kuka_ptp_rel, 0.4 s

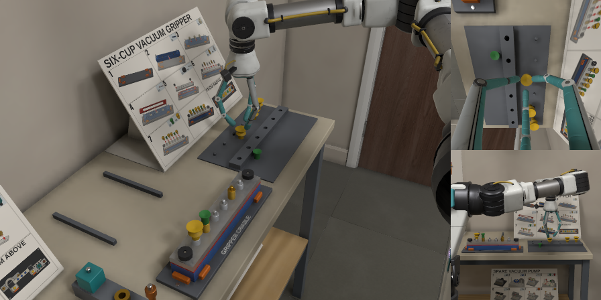R joints 120 69 -118 99 97 -83 58, 576 -480 52, 0 0 -100, 86 -51 0, 31, tips 0 -22 199, 19 11 199, -19 11 199. Torso joints 254. Base. Camera 149 382 659, 39 -71 -59, -88 -47 -2

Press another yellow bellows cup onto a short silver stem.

PTP_REL {A1 -0.45, A2 -0.08, A3 -0.09, A4 0.00, A5 -0.20, A6 0.50, A7 0.09}
GRIP(32.9)
SET_thumb({thumb_x 0.0, thumb_y -2.7, thumb_z 0.0})
SET_index({index_x 2.0, index_y 1.0, index_z 0.0})
SET_middle({middle_x -2.3, middle_y 1.2, middle_z 0.1})
